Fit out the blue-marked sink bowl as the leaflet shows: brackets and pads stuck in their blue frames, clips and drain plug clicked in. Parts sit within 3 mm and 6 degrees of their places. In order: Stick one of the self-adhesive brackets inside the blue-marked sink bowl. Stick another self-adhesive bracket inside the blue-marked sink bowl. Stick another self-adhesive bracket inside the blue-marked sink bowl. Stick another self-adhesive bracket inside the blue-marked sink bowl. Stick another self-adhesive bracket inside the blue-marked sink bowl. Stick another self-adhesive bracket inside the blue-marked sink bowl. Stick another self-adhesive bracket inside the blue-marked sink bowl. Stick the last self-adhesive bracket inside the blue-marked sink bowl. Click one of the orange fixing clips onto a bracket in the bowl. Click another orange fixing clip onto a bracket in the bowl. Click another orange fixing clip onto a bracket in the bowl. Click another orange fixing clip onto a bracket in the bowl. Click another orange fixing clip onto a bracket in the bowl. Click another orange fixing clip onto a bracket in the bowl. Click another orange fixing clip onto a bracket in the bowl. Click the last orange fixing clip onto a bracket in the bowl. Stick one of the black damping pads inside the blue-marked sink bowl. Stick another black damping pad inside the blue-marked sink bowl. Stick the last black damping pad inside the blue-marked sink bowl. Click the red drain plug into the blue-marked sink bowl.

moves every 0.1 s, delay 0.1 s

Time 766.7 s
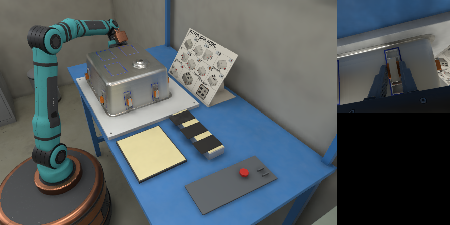C539 R427683612540561432587500550023

R502499495
R503499494
R503499494
R503500494
R503501495
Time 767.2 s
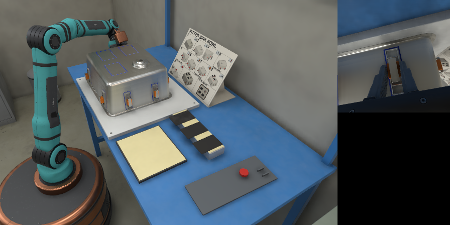C539 R428683611540561432586500550023

hold
R502501496
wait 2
R502500496500500500514
R502500496500500500513
hold
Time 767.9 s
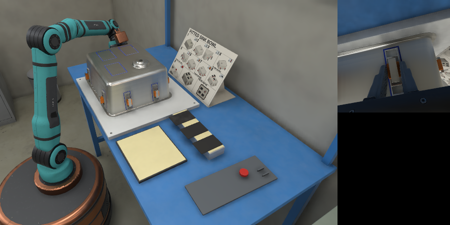C539 R429683610539561432587500550037

hold
R498498501
R497498504
R495498508
R492498512
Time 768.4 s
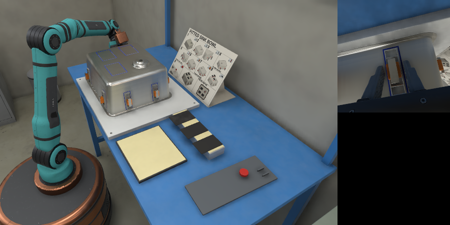C539 R428683611540561432587500550037

R491498513
R492498512
R494498508
R497498504
hold
